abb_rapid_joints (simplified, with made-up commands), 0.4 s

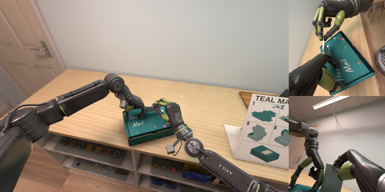R joints 19 37 -48 112 -81 -24 134, 512 -54 1027, 72 62 -33, 45 -4 89, 0, tips 16 45 122, 23 55 126, 6 54 125, -10 43 56, -22 42 51. L joints 72 26 -75 82 81 -70 -18, 519 52 947, -6 19 -98, -32 93 20, 50, tips 15 -14 124, 24 -79 125, 6 -79 125, -10 -40 66, -22 -39 60. Torso joints 471. Base. Head 0 41. Camera 107 -1 1448, 75 0 -66, 0 -100 0
T_ROB_R: MoveAbsJ [18.6,37.3,-47.7,111.7,-81.0,-24.1,134.2], v10, fine, tool0;
T_ROB_R: g_MoveTo 0.0;
T_ROB_R: Set_thumb [15.9,44.8,122.3];
T_ROB_R: Set_index [23.0,54.9,125.7];
T_ROB_R: Set_middle [5.7,54.1,124.8];
T_ROB_R: Set_ring [-10.1,43.1,55.8];
T_ROB_R: Set_little [-21.8,41.7,50.7];
T_ROB_L: MoveAbsJ [71.9,26.0,-74.7,82.4,80.5,-70.3,-18.5], v10, fine, tool0;
T_ROB_L: g_MoveTo 50.5;
T_ROB_L: Set_thumb [15.1,-13.8,124.4];
T_ROB_L: Set_index [23.7,-79.2,125.2];
T_ROB_L: Set_middle [6.2,-79.3,125.1];
T_ROB_L: Set_ring [-10.0,-40.2,66.2];
T_ROB_L: Set_little [-21.6,-39.3,59.9];
Set_torso [471.3];
Set_base [0.0,0.0,0.0];
Set_head [0.0,41.2];

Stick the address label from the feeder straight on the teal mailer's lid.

T_ROB_R: MoveAbsJ [18.5,37.3,-47.7,111.7,-81.0,-24.1,134.2], v10, fine, tool0;
T_ROB_R: Set_thumb [17.0,58.3,116.6];
T_ROB_R: Set_index [21.4,45.8,122.3];
T_ROB_R: Set_middle [5.3,46.2,120.7];
T_ROB_R: Set_ring [-10.2,43.4,55.7];
T_ROB_R: Set_little [-21.4,41.7,50.6];
T_ROB_L: MoveAbsJ [71.7,28.8,-74.3,85.4,80.9,-71.1,-18.2], v50, fine, tool0;
T_ROB_L: g_MoveTo 51.4;
T_ROB_L: Set_thumb [15.1,-14.2,123.6];
T_ROB_L: Set_index [23.7,-81.0,125.3];
T_ROB_L: Set_middle [6.2,-79.4,125.3];
T_ROB_L: Set_ring [-9.8,-40.4,65.8];
T_ROB_L: Set_little [-21.5,-39.3,59.1];
Set_base [0.0,0.1,0.0];
Set_head [0.1,41.3];
